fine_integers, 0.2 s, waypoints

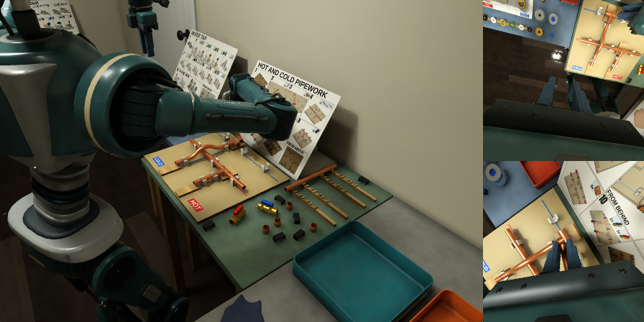R 565 -99 103, 25 28 -93, 73 -68 0, 14. L 444 151 363, 0 0 -100, -40 -92 0, 30. Base. Camera -301 -658 683, 70 43 -58, 53 -85 1
56525,-9909,10259,-26976,-11685,-5207,1366,44394,15065,36283,-30744,6405,-33,3032,0,0,0

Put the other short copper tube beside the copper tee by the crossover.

58182,-6472,9859,-26119,-13120,-5037,0,44410,15069,36256,-30753,6422,-20,3032,3,1,1
